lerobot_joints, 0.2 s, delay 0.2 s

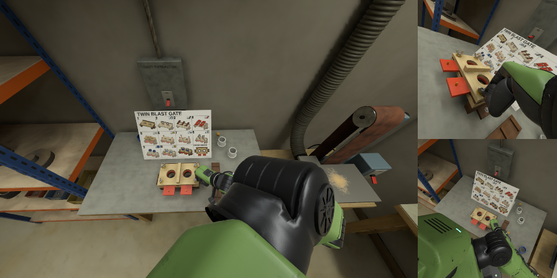R joints -39 25 124 -32 31, 325 -235 91, 27 8 -96, 96 -9 26, 0, tips 21 44 80, 17 48 125, 6 43 75, -10 40 66. Torso joints 890. Base. Head -49 52. Camera 100 -57 778, 41 -47 -78, -75 -66 0
{"j1.pos": -38.9, "j2.pos": 24.8, "j3.pos": 123.8, "j4.pos": -32.2, "j5.pos": 31.5, "grip.pos": 0, "thumb_x.pos": 21.0, "thumb_y.pos": 44.1, "thumb_z.pos": 80.3, "index_x.pos": 17.4, "index_y.pos": 48.0, "index_z.pos": 124.6, "middle_x.pos": 6.2, "middle_y.pos": 43.3, "middle_z.pos": 74.7, "ring_x.pos": -10.0, "ring_y.pos": 40.2, "ring_z.pos": 66.3, "t1.pos": 889.7, "forward.pos": 0.0, "left.pos": 0.0, "turn_left.pos": 0.0, "pan.pos": -48.7, "tilt.pos": 51.6}

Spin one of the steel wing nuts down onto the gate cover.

{"j1.pos": -39.2, "j2.pos": 23.1, "j3.pos": 124.4, "j4.pos": -32.7, "j5.pos": 29.8, "grip.pos": 0, "thumb_x.pos": 21.6, "thumb_y.pos": 44.7, "thumb_z.pos": 80.9, "index_x.pos": 17.3, "index_y.pos": 48.8, "index_z.pos": 125.0, "middle_x.pos": 6.2, "middle_y.pos": 43.3, "middle_z.pos": 74.6, "ring_x.pos": -10.0, "ring_y.pos": 40.2, "ring_z.pos": 66.2, "t1.pos": 889.7, "forward.pos": 0.0, "left.pos": 0.0, "turn_left.pos": 0.0, "pan.pos": -48.6, "tilt.pos": 51.6}
